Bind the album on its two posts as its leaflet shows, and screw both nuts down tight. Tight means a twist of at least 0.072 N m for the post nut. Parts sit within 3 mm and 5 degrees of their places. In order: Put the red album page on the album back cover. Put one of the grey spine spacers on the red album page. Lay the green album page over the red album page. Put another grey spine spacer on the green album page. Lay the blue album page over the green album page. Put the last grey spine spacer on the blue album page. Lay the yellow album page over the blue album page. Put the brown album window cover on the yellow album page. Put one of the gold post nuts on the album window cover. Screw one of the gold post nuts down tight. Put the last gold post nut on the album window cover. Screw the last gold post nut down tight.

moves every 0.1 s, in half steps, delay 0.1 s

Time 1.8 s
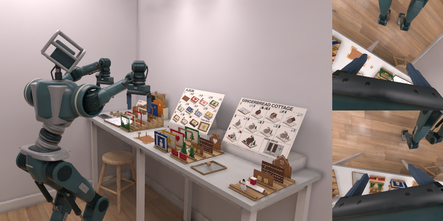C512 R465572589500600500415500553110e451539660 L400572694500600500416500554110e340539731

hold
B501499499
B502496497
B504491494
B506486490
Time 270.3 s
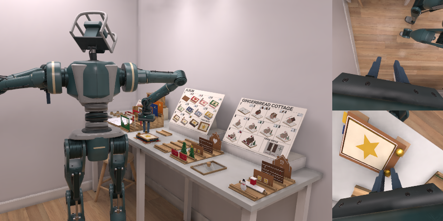C512 R467637719500600500408500539018e521537693 L310583687501600499540499409036e263550633

R500502500500590500500
R500502500500592500500
R500502500500592500500
R500502500500592500500
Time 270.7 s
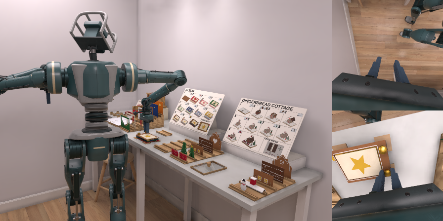C512 R467637719500600500453500588018e521537693 L310583687501600499540499409036e263550633

R500502500500592500500
R500502500500592500500
R500500500500592500500
R500502500500592500500
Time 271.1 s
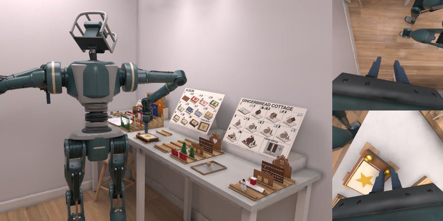C512 R467637719500600500520500598018e521537693 L310583687501600499540499409036e263550633

R500502500500592500500
R500502500500592500500
R500502500500588500500
R500500500500580500500
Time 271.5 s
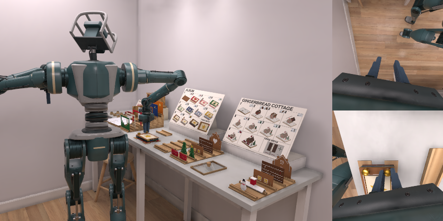C512 R467637720500600500578500563018e521537693 L310583687501600499540499409036e263550633

R500502500500568500500
R500502500500550500500
R500502500500532500500
R500502500500514500500
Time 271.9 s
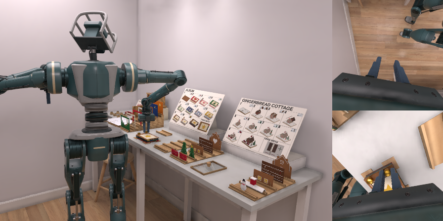C512 R467637720500600500596500528018e521537693 L310583687501600499540499409036e263550633

hold
hold
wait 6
R500502500500504500500
R500502500500516500500
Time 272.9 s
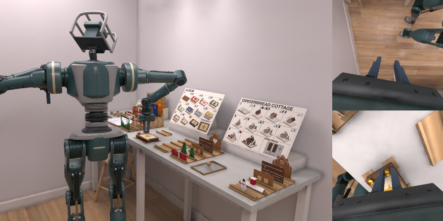C512 R467637720500600500597500525018e521537693 L310583687501600499540499409036e263550633

R500502500500526500500
R500502500500530500500
R500502500500530500500
R500502500500530500500
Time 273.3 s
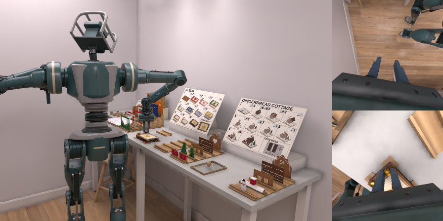C512 R467637720500600500600500504018e521537693 L310583687501600499540499409036e263550633

R500502500500530500500
R500502500500530500500
R500502500500530500500
R500502500500530500500
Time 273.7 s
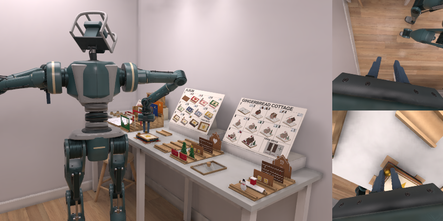C512 R467637720500600500598500480018e521537693 L310583687501600499540499409036e263550633

R500502500500528500500
R500502500500530500500
R500502500500530500500
R500502500500530500500
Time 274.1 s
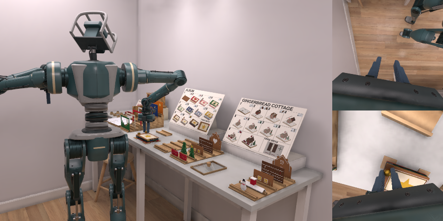C512 R467637720500600500591500458018e521537693 L310583687501600499540499409036e263550633

R500502500500530500500
R500502500500530500500
R500502500500530500500
R500502500500530500500
